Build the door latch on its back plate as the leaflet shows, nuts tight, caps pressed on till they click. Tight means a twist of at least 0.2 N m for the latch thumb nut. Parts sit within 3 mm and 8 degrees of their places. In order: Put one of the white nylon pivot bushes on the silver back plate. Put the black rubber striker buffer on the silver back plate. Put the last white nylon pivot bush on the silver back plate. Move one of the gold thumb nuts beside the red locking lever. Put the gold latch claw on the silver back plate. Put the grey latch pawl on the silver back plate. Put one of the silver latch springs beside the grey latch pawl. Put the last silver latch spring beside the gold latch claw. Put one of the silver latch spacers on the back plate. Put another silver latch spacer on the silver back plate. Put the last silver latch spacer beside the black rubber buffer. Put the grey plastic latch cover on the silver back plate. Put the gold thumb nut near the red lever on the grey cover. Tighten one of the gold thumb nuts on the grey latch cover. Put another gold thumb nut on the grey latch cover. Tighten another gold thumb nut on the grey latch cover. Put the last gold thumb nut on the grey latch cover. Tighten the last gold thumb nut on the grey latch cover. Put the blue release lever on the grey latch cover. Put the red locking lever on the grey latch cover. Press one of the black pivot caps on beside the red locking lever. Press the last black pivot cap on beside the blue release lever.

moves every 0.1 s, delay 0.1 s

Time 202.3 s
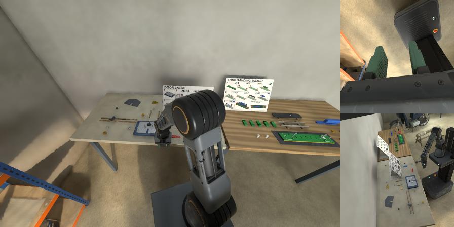C543 R489663345500600500600500497042e515548298

B500500451
B500500446
R501500500 B500500440
B500500435
B500500431
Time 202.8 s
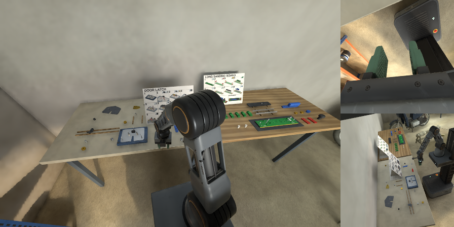C543 R489663345500600500600500497042e515548298

B500500428
B500500424
B500500421
B500500419
B500500417
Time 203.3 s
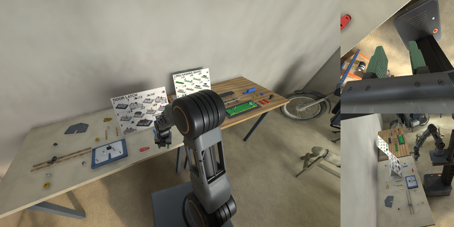C543 R489663345500600500600500497042e515548298

B500500416
B500500416
B500500417
B500500419
B500500420
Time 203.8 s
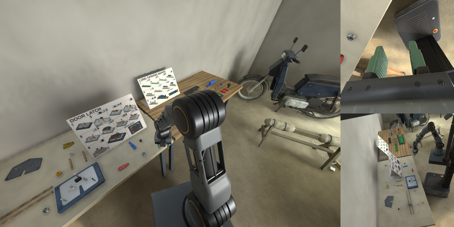C543 R489663345500600500600500497042e515548298

B500500422
B500500425
B500500430
B500500434
B500500438
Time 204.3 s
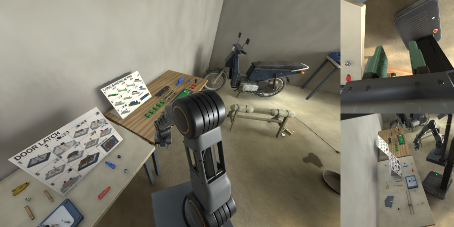C543 R489663345500600500600500497042e515548298

B500500443
B500500449
B500500455
B500500462
B500500468
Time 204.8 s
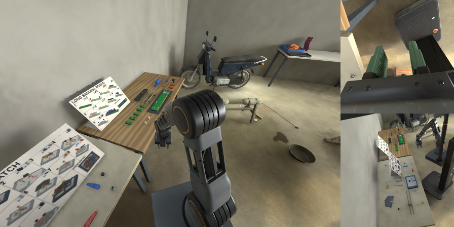C543 R489663345500600500600500497042e515548298

B500500475
R499500500 B500500482
R499500499 B500500490
hold
hold
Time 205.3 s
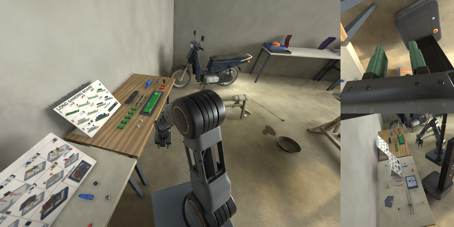C543 R489663345500600500600500497042e515548298

B500500500
B504500500
B513500500
B525500500
B537500500
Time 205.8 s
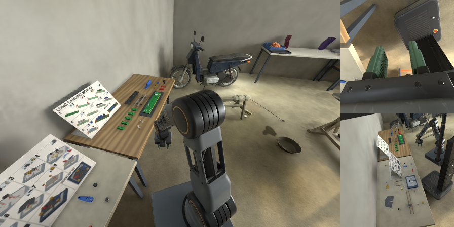C543 R489663345500600500600500497042e515548298

B548500500
B555500500
B560500500
B562500500
B562500500
